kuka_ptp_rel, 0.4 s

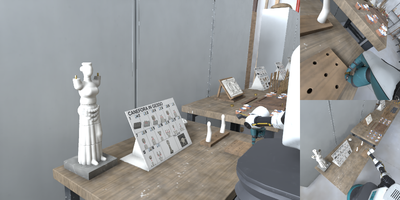R joints 18 47 41 15 -46 57, 348 -753 38, 0 0 -100, 26 -97 0, 0, tips 15 37 124, 16 55 125, 7 44 71, -10 40 63, -21 40 56. Torso joints 358. Base. Camera -23 653 585, 62 -75 -22, -77 -64 1

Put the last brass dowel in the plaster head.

PTP_REL {A1 -2.24, A2 4.95, A3 8.92, A4 4.80, A5 -9.14, A6 0.72}
SET_middle({middle_x 0.0, middle_y 0.1, middle_z -2.6})
SET_ring({ring_x 0.1, ring_y 0.0, ring_z -2.7})
SET_little({little_x -0.4, little_y -0.1, little_z -1.6})
